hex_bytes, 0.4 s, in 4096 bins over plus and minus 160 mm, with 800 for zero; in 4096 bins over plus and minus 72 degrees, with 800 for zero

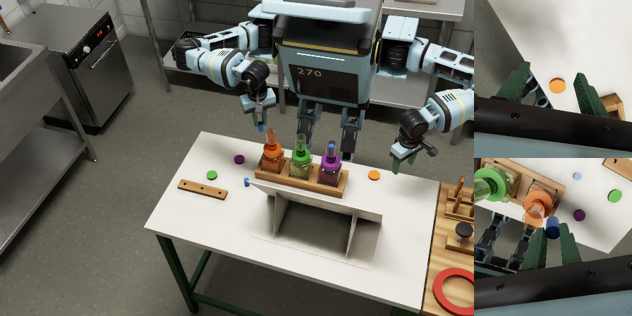R -43 1128 1169, 0 100 0, -97 0 -25, 19. L 442 1287 1056, 0 100 0, -85 0 -52, 62. Base. Camera 1410, -8 74 66, 99 11 0

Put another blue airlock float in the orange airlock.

834680809800800800E9E8008008008008008006F2800800800
